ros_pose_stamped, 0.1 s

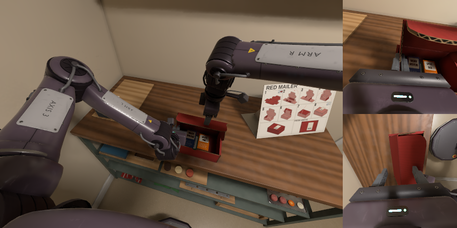R 545 -18 1113, 21 0 -98, -98 0 -21, 70. L 536 109 989, 88 2 -48, 4 -100 2, 2. Base. Head 16 47. Camera 132 22 1532, 65 19 -73, 27 -96 0
right_pose: {position: {x: 0.5451, y: -0.0179, z: 1.1127}, orientation: {x: -0.704, y: 0.702, z: -0.075, w: 0.073}}
right_gripper: {position: 0.0699}
left_pose: {position: {x: 0.5359, y: 0.1087, z: 0.9889}, orientation: {x: -0.860, y: -0.022, z: -0.511, w: 0.001}}
left_gripper: {position: 0.0024}
base: {forward: 0.0000, left: 0.0000, turn_left: 0.000}
head: {pan: 0.278, tilt: 0.820}

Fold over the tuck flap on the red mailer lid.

right_pose: {position: {x: 0.5464, y: -0.0173, z: 1.0831}, orientation: {x: -0.707, y: 0.700, z: -0.068, w: 0.071}}
left_pose: {position: {x: 0.5375, y: 0.1087, z: 0.9899}, orientation: {x: -0.861, y: -0.021, z: -0.509, w: 0.004}}
left_gripper: {position: 0.0004}
base: {forward: -0.0001, left: 0.0000, turn_left: 0.000}
head: {pan: 0.276, tilt: 0.821}
